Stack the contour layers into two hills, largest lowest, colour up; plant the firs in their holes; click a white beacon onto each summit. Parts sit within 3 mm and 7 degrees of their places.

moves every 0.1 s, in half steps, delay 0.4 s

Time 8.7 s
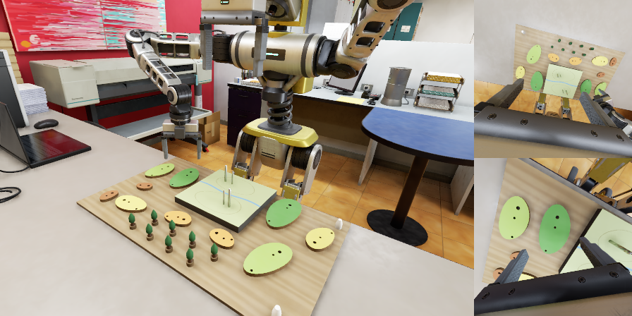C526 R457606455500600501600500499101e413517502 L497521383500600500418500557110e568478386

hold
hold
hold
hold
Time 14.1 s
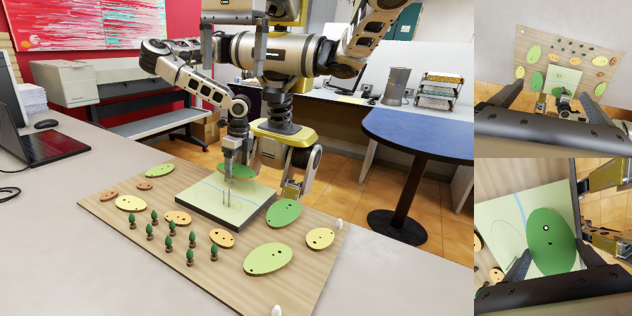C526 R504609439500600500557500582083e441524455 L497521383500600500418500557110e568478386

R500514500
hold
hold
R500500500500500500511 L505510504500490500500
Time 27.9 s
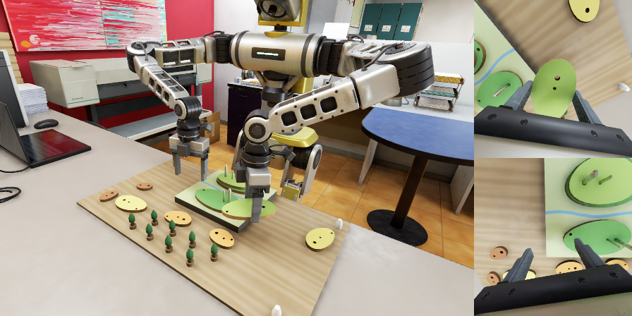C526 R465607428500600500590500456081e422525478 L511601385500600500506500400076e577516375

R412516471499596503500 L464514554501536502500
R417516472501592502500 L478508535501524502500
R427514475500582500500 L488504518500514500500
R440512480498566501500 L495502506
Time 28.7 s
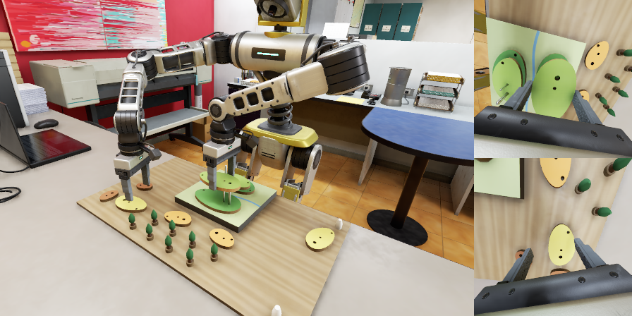C526 R428615416500600500470501405081e421531482 L493601412500600500443500418076e550517380

hold
hold
hold
hold
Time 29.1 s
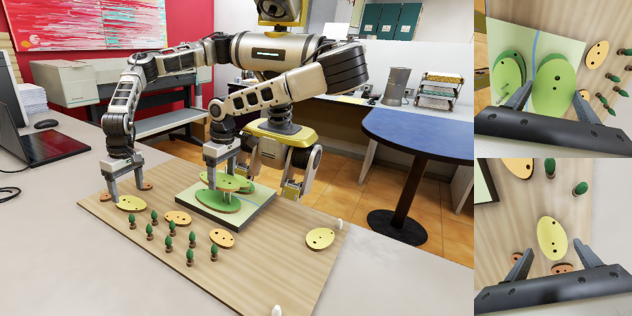C526 R423616414501600500451501413078e422533481 L492601412500600500443500418076e550517381

R498510501 L500506500
R498520501 L501514502
R500534500501500502500 L501520502
R500540500 L500524500
R498534501 L500528500
R500522500 L500530500
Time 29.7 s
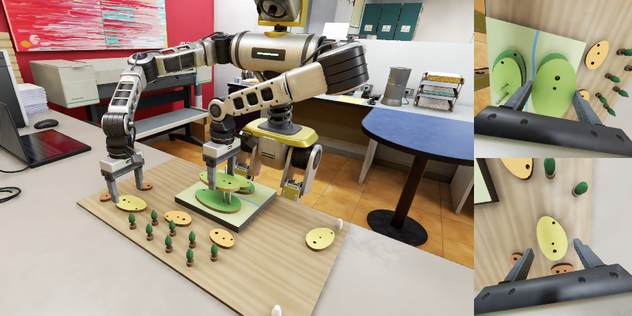C526 R423617414500600500452500412078e422534481 L492602412500600500443500418076e550518381

L500536500
R500502500500500500476 L500542500
L500536500
L500524500
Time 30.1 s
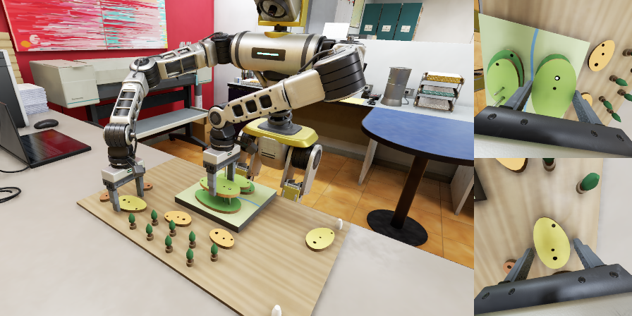C526 R422624414500600501452501412078e424537479 L493607412500600500443500418076e549520381

L498512501
hold
L500500500
hold
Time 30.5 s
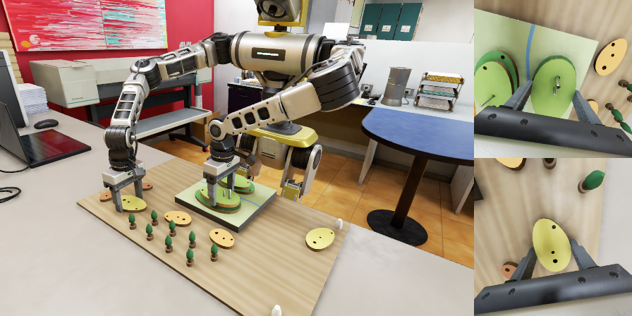C526 R423625414500600501452500412064e424538479 L493615412500600500443500418076e548526382

hold
R502484499498498501500 L500500500500500500512
R507470500498492501500 L500498500
R526462499500470500500e491472504 L500482500
R547462497502444499500e493468497 L503462498500498500500
R561460497502424499500e496476498 L520438491500490500500
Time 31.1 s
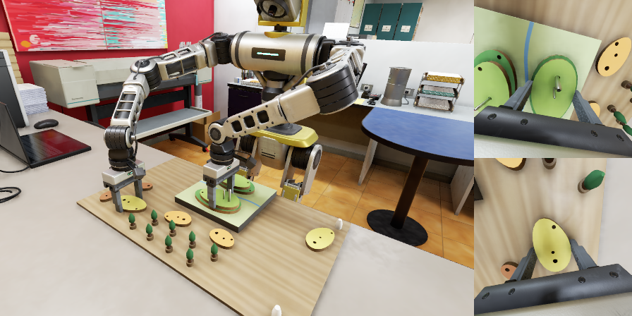C526 R423625414500600501452500412064e424537479 L492617412500600500443500418077e548527382

R572460499502412499500e498478494 L542426480500476500500
R577460498500406500500 L575458465500456500497
R578462497500404500500 L605502452500438500500e607486472
R577466495502406499500 L619524447502430499500
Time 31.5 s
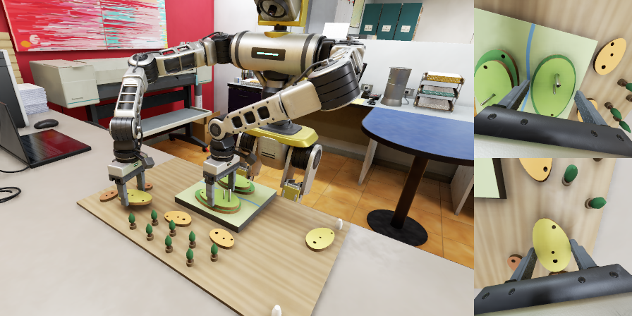C526 R428617414499600500473500404064e422532479 L493612412500600500444500417088e549524382

R577472495502406499500 L621528446502428499495
R577476498500406500500 L621530446500430500500
R577480498500406500500 L619528447500430500500
R575484497502406499500 L614528450502432499500
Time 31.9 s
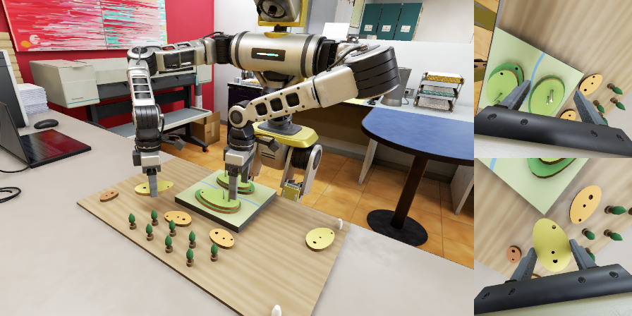C526 R444609414499600500541500409064e422528477 L508604405499600500472500404085e566517376

R575488497502404499500e525488463 L610526451501436497496
R577492498499404498500e527490465 L594522457499446498500
R575496497499406498500e532496461 L575516468499456498500e569508537
R573498496500410500500 L550512478499470498500
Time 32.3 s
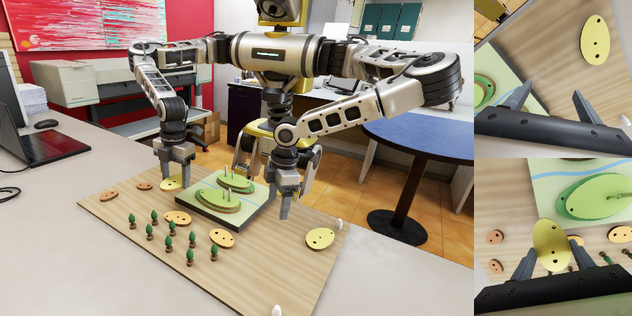C526 R461603413499600500591501459064e426525471 L534610393499600500526501403080e596519377

R568500497500414500500 L530508484500484500500
R559500498500428500500 L513502491500492500500
R546500500502442499500
R530500498502460499500
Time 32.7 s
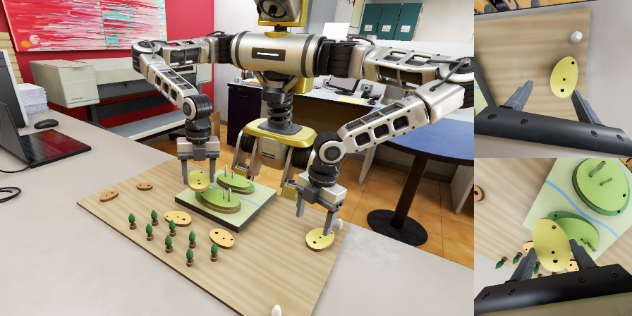C526 R478601412500600500595500530064e432523463 L555615384500600500563501423076e616521385

R519500499499478498500 L498500501
R510498500499490498500
R503498501500496500500
hold
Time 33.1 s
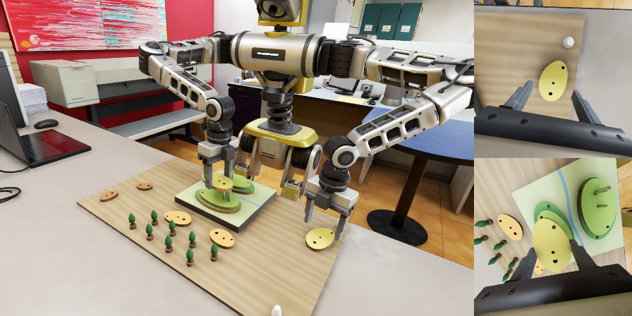C526 R491601412500600500565500576064e439523456 L559616382500600500570500428076e620522387

hold
hold
R497508499 L500510500
R497518499 L500520500
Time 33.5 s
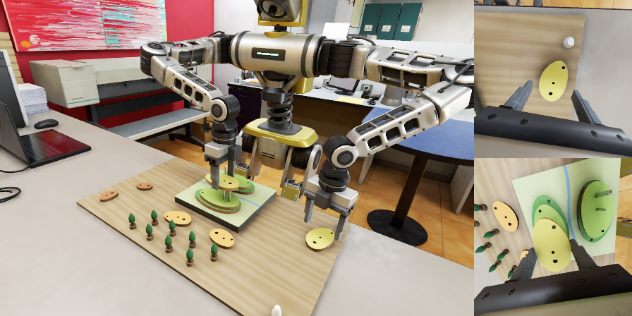C526 R494601412500600500556500583064e440523455 L559616382500600500570500428076e620522387

R498524501 L500532500
R501526502 L500540500
R500534500 L500534500
R500538500 L499522498
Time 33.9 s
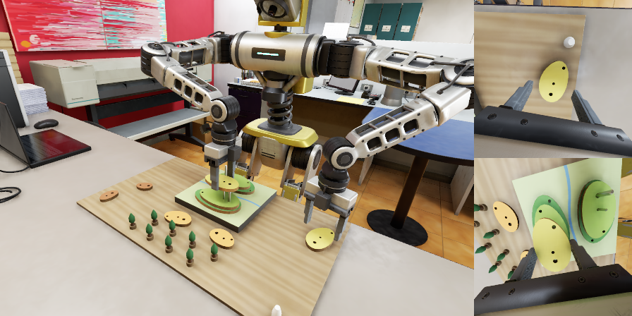C526 R493603412500600500556500583064e440525455 L559618382500600500569500428076e619522387

R500536500
R500528500
R500516500
hold
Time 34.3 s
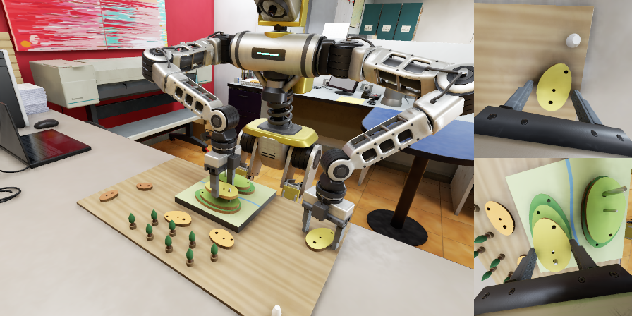C526 R493609412500600500556500583064e441527455 L559624382500600500569500428076e616525385

hold
L500500500500500500474
hold
hold
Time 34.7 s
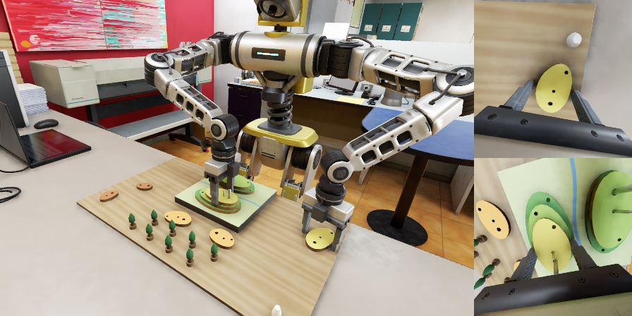C526 R493614412500600500556500583064e442531455 L559625382500600500569500428076e615525385

hold
hold
hold
R500502500500500500511 L498486501500502500500
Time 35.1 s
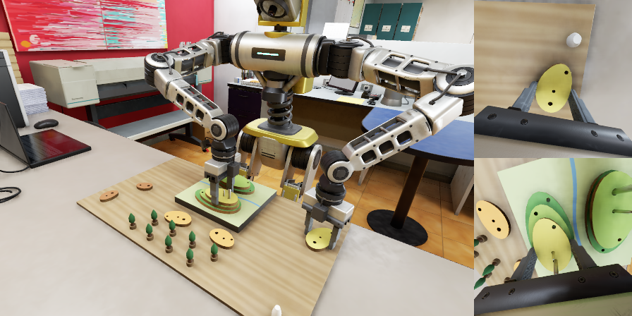C526 R493614412500600500556500583064e442531455 L559625382500600500569500428060e615525385

R500498500 L496468505500504500500
R500482500 L480450521500514500500
R495462496500498500496 L458440541500526500500
R469446487500496500500 L437444560500540500500
R437444473500494500500 L424454577500552500500
R411478462502490499500 L416460582500556500500
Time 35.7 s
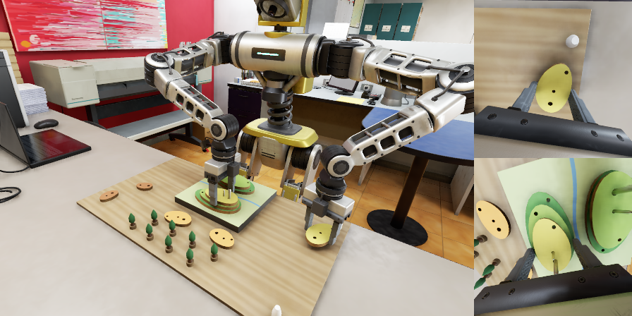C526 R493613412500600500556500583075e442531455 L558620383500600500568500426060e617524386

R398522454500486500497 L415464585500556500500e389496462
R407552460500488500500 L415470585502556499500e372494469
R425558469500492500500 L414476586502556499500e361498482
R449544479498494501500 L413484589500556500500
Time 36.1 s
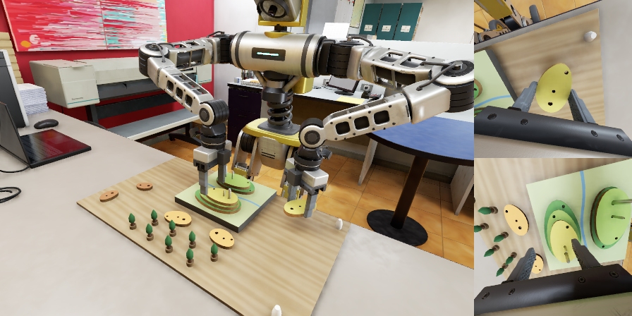C526 R484603408500600500553500585071e438525457 L544609397500600500540500408060e609522382

R472526488499496503500 L415488588501556502500
R488514494 L415492585501556502500
L419496580501554502500
L431500569501546502500e398502539
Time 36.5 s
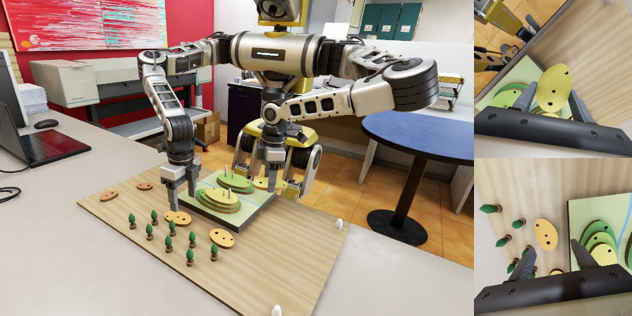C526 R464614400500600500546499589068e436531460 L522602419501600499492500400060e574522375

L447500554500534500500e423502536
L465498534500522500500e454504525
L480498521501514502500e476502514
L490500510
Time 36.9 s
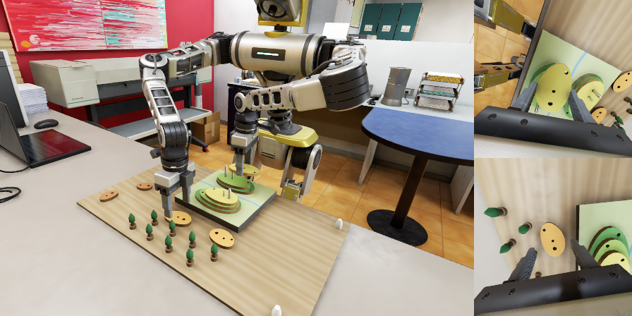C526 R463616399500600501545500589068e437532459 L507601434500600500458500409060e553524380

hold
hold
hold
hold
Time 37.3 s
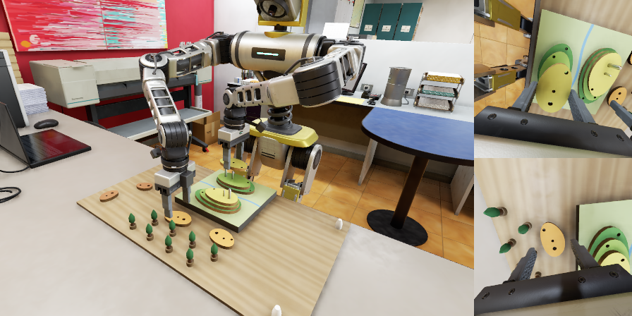C526 R463616399499600500545500589068e437532459 L500601441500600500444500417060e541525386

R500508500 L500508500
R500520500 L502518499500502500500
R500534500 L500524500
R500540500 L500526500
R500534500499500498500 L500532500
R500522500 L500538500
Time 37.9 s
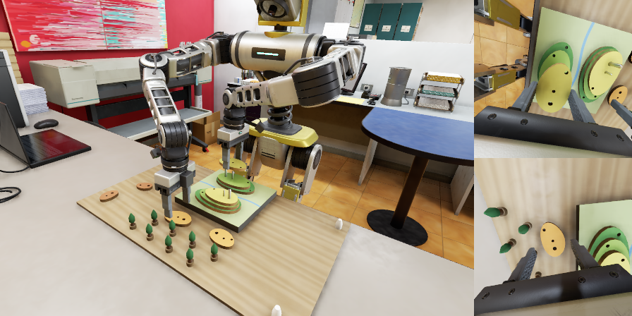C526 R463617399499600500545500589068e438533459 L500602441500600500444500417060e541526386

R500510500 L500536500
L500528500
L500516500
hold
